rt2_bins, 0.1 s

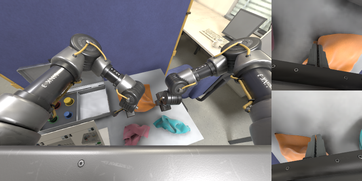R 436 -154 41, 32 10 -94, -90 -27 -34, 2. L 393 47 35, 25 8 -96, 92 28 26, 3. Base. Head 0 56. Camera 121 -1 670, 56 0 -83, 0 -100 0

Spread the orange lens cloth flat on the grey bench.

0 125 127 125 128 128 128 255 126 127 126 128 128 128 255 128 128 128 128 128
